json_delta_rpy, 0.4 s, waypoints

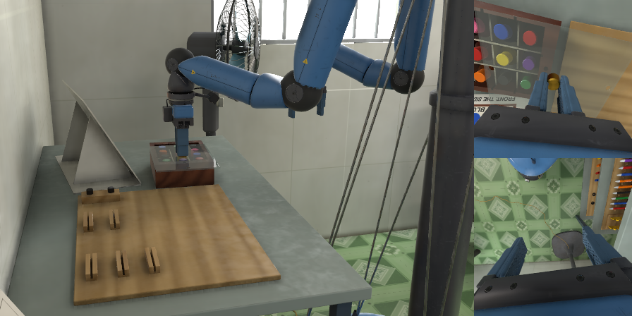R 391 -216 130, 0 0 -100, 54 84 0, 94. L 489 282 105, 0 1 -100, -75 67 0, 21. Base. Camera -396 1317 496, 54 -79 -29, -82 -57 1

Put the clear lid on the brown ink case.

{"right": {"position": {"x": 0.2, "y": 0.0, "z": 0.0}}, "left": {"position": {"x": 64.9, "y": -69.4, "z": 1.2}, "rotation": {"roll": -0.2, "pitch": 0.0, "yaw": -0.9}, "grip": 0.00}, "base": {"forward": 0.1, "left": 0.1, "turn_left": 0.0}}
